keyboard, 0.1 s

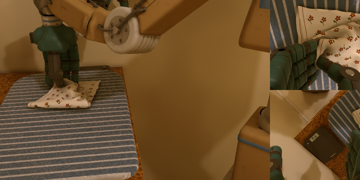R -94 249 1072, 0 100 0, -62 0 -78, 156, tips 0 -96 181, 43 93 184, 14 93 184, -14 93 184, -43 93 184. L -244 398 850, 0 100 1, 2 1 -100, 0, tips 0 16 179, 43 -5 183, 14 -5 183, -14 -5 183, -43 -5 183. Camera 515, -1 46 89, 100 1 0

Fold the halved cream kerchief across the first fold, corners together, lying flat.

L> r1 w2 thumb 0 14 5 index 0 -11 2 middle 0 -11 2 ring 0 -11 2 little 0 -11 2
